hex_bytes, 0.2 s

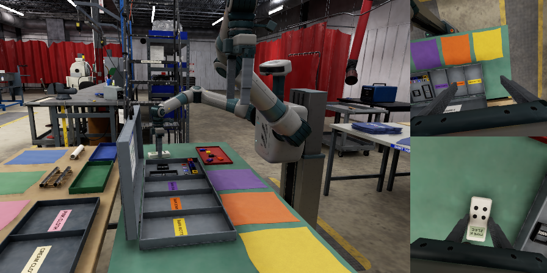R -275 509 1598, 0 100 0, 35 0 -94, 56. L 94 77 784, 0 100 0, 19 0 -98, 128. Base. Camera 537, 0 24 97, 100 -2 0

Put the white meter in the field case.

7F781C6B57F98057FF9CD7F67F87FF800800800000800800800
